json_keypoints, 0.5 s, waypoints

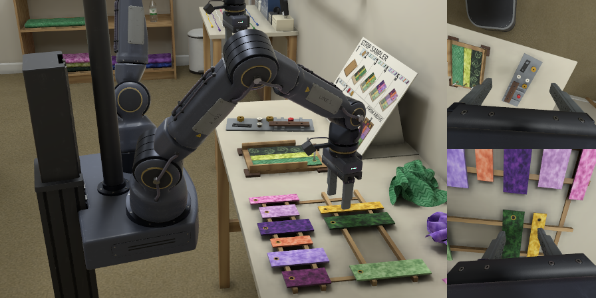R 481 -280 924, 0 0 -100, -2 100 0, 60. L 420 339 1127, 0 0 -100, 0 100 0, 110. Base. Camera -131 -1337 1629, 26 86 -43, 95 -30 -1
{"right": {"points": [480.9, -280.0, 1044.4, 482.1, -319.9, 924.3, 480.8, -239.9, 924.4]}, "left": {"points": [420.6, 339.3, 1247.2, 420.3, 404.3, 1127.2, 420.3, 274.3, 1127.2]}, "base": [0.0, 0.0, 0.000]}

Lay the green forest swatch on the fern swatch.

{"right": {"points": [476.5, -301.3, 1019.4, 470.2, -340.6, 899.3, 483.7, -261.7, 899.5]}, "left": {"points": [420.7, 339.7, 1246.9, 420.5, 404.7, 1126.9, 420.5, 274.7, 1126.9]}, "base": [0.3, -0.2, 0.000]}
